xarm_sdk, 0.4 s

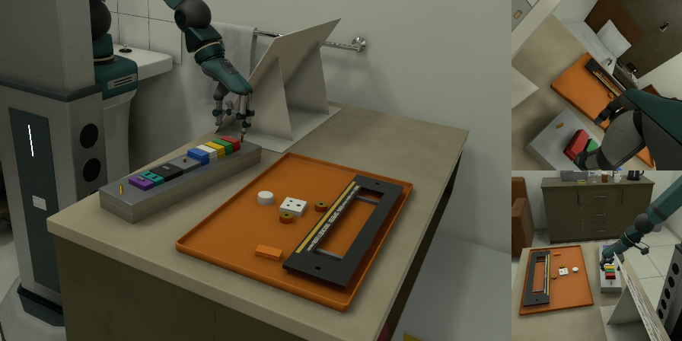R -45 -495 96, -7 1 -100, -13 -99 0, 32, tips 15 14 124, 15 79 126, 7 43 74. Base. Camera -948 -996 475, 81 39 -43, 46 -89 6
arm.set_servo_cartesian([-45.3, -494.6, 95.8, -179.7, 4.2, -7.6])
arm.set_gripper_position(285)
arm.move_thumb(15.2, 14.0, 124.5)
arm.move_index(14.9, 79.3, 125.8)
arm.move_middle(6.6, 43.1, 74.2)
base.move(0.0, 0.0, 0.0)

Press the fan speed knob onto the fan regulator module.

arm.set_servo_cartesian([-45.4, -494.9, 95.3, -179.7, 4.3, -7.7])
arm.move_thumb(15.2, 13.3, 124.5)
arm.move_index(14.9, 79.6, 125.8)
arm.move_middle(6.6, 43.1, 73.6)
base.move(-49.5, 0.0, 0.1)
